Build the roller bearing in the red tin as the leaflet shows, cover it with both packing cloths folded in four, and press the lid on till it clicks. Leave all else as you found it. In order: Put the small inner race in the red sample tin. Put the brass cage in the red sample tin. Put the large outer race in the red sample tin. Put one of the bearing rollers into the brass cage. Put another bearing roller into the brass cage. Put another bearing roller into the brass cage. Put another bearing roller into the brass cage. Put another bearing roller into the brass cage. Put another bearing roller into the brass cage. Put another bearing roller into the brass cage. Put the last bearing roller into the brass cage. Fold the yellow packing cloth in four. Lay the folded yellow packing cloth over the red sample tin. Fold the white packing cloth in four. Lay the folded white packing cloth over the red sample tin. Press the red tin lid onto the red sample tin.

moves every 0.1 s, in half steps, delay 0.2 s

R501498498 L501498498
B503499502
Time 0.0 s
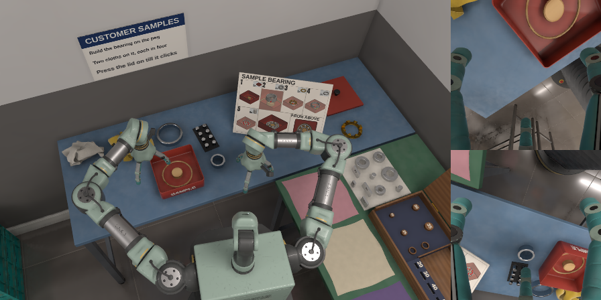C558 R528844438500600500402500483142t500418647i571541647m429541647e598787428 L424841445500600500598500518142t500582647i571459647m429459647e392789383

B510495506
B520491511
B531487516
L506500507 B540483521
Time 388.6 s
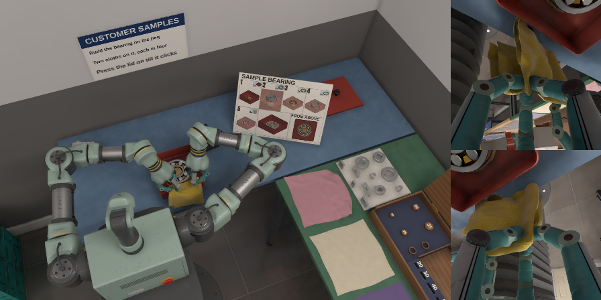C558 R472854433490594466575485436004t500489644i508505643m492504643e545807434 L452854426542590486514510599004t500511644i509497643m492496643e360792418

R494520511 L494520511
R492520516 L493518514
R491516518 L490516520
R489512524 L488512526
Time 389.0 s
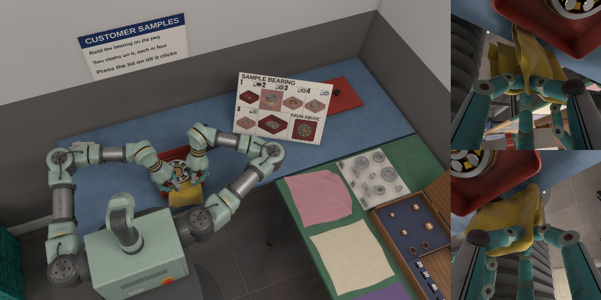C558 R471857435490593466575485436004t500489644i508505643m492504643e544808434 L451857428541590485514510599004t500511644i509497643m492496643e360794419

R487510529 L487512529
R485508535 L485508535
R483508541 L484508539
R481508544 L481508544
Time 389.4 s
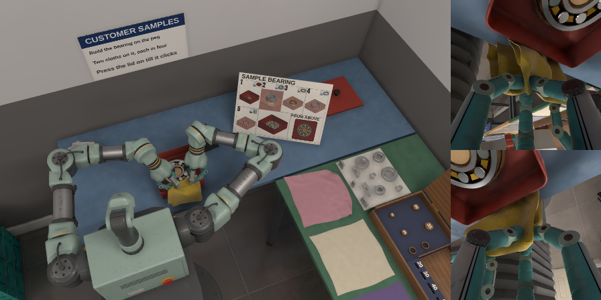C558 R469860441490593466575485436004t500489644i508505643m492504643e541809437 L449860433542590485514510599004t500511644i509497643m492496643e359797419

R481510546 L481508544
R483512547 L481510546
R483514547 L481512544
R481516544 L481516544502500501500
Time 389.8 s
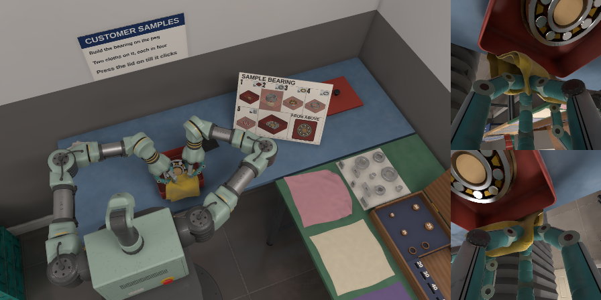C558 R467862448490593466576485436004t500489644i508505643m492504643e538809440 L447861440542590485514510599004t500511644i509497643m492496643e359798419

R480516544 L482518542
R480518544502500501500 L480518542504498501500
R481520544504500501500 L480520542
R482520542 L480520544
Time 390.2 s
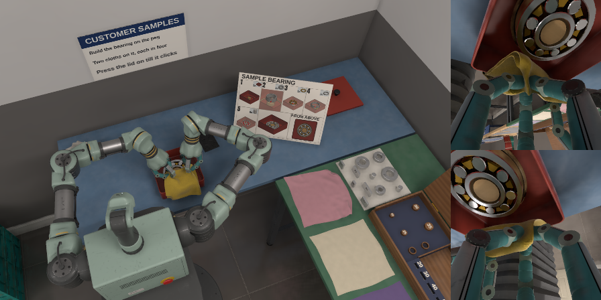C558 R463865457490593466576485436004t500489644i508505643m492504643e532810444 L444865449541590486514509599004t500511644i509497643m492496643e360801420

R482518542 L482520542
R483516541503500499500 L483518541502500501500
R484514539 L484516539
R484512537504500500500 L484514537504500501500
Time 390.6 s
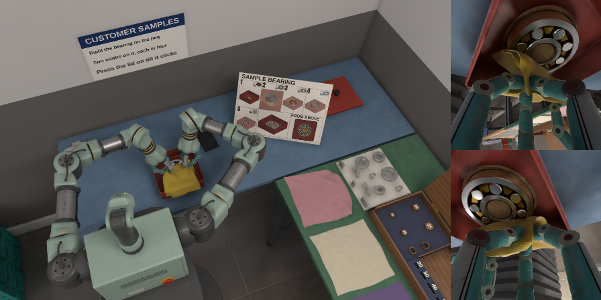C558 R460869464490594467576486436004t500489644i508505643m492504643e527811447 L440869457541590487513509599004t500511644i509497643m492496643e362804420

R485512535 L485512535
R487510534 L486510533
R488510532 L488508532
R490508528502500501500 L490506528503500499500
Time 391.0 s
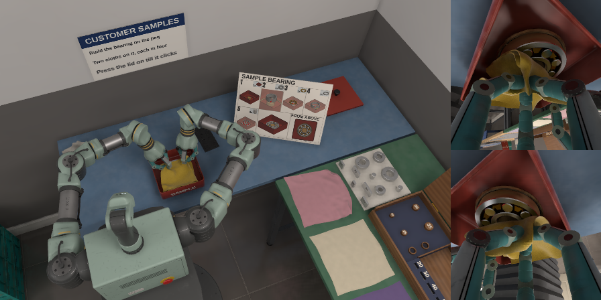C558 R458872471490594468576487436004t500489644i508505643m492504643e522812450 L438871463541591488513507599004t500511644i509497643m492496643e365806421

R489506524 L489506524
R490504520 L489506519
R492504516502500501500 L492504516502500501500
R494502511 L495502509
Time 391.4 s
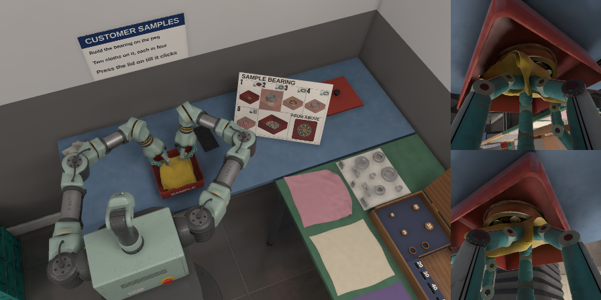C558 R457873475489594469576487436004t500489644i508505643m492504643e520812451 L437873468541590489513507599004t500511644i509497643m492496643e367807421

hold
hold
hold
R498502499 L496504499
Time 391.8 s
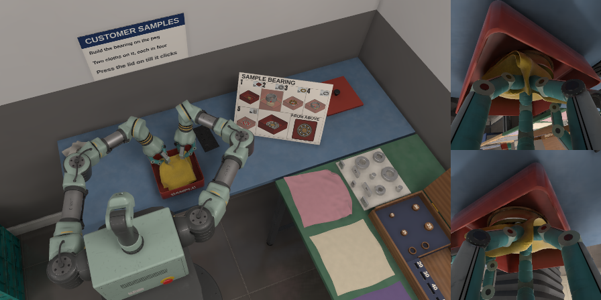C558 R456874477489594469576488436004t500489644i508505643m492504643e518813452 L436874470541591489513506599004t500511644i509497643m492496643e369808421

R497510503 L495512502
R496516505 L496518505
R496518505 L496518505
R497512501t500509496i489493494m512494493 L497512501t500491496i487506493m511507493
Rt500498500i501500500m500501499 Lt500502501i500498500m499499500
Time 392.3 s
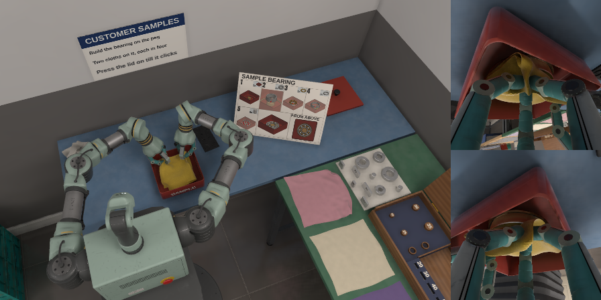C558 R455876478489594469576488436004t500489644i508505643m492504643e517814452 L435876471541591489513506599004t500511644i509497643m492496643e369810421

Rt500488502i512507503m488507503 Lt500512503i511492503m488493503
Rt500487502i514508503m487508503 Lt500514503i513491503m486491503
Rt500489502i514508503m488507503 Li513491503m487492503
Rt500496501i514507503m495503501 Lt500504500i506496501m495497501
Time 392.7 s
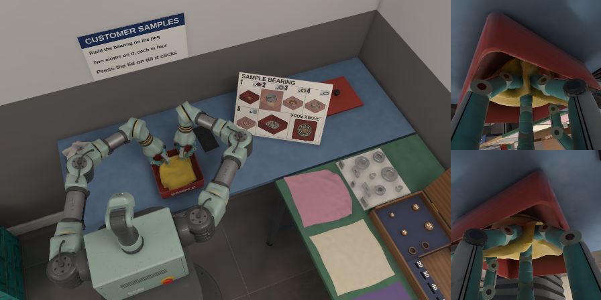C558 R455877478489594469576488436014t500482645i511507644m487507645e516815452 L435877471541591489513506599017t500518646i513493645m487493645e370811421

Ri513507504
Rt500498500i516508503m497502500 L499498497t500502500i505497500m498499500
R504498500i518509503 L499496497
R506496502t500498500i519510503 L497494497i506497501
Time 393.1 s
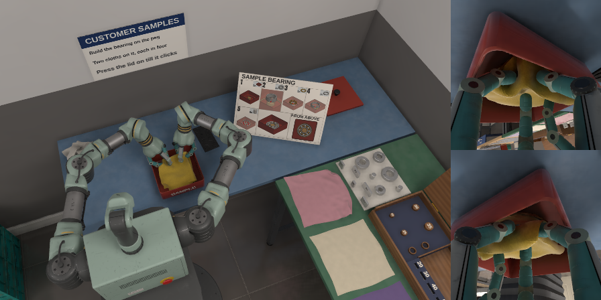C558 R454877478489595469576488436029t500475646i516510645m479512646e516814453 L435877471540591489513506599033t500525646i520488646m478488646e370811421

R509490505i519510503 L494488498t500501500i507496501
R510484508i519510503 L489482500
R511474510i519509503 L484472503i506497501
R512466513i519508503 L482464504i505498501
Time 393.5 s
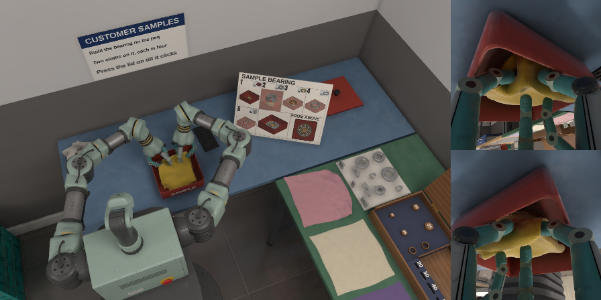C558 R454876478490595469576488436036t500473646i520513646m476514646e516814453 L435876471540591489513506599038t500527647i523486646m476486647e370810421

R512456515 L480454503
R509448516 L478448502i500501500
R507442515i508502501 L474444501i497502500
R505440515i497498500 L474444501
